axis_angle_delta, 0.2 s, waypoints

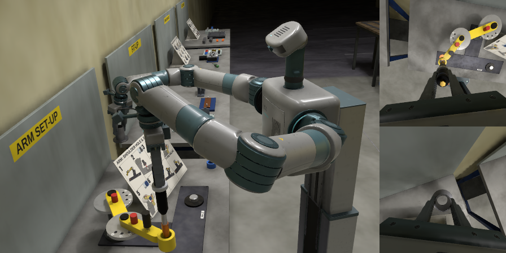R 700 -611 247, 17 -18 -97, -70 -71 0, 47. L 567 232 452, -1 0 -100, 1 -100 0, 32. Base. Camera 605 1090 985, -14 -90 -41, -98 19 -7

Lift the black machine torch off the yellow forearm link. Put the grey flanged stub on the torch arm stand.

right position: -3.4 3.7 5.0; rotation: 0.00 0.01 -1.00 7.3; gripper: 3.4
left position: -1.2 -0.8 2.0; rotation: 0.38 -0.85 -0.35 0.3; gripper: 1.8
base: 0.0 0.0 0.0
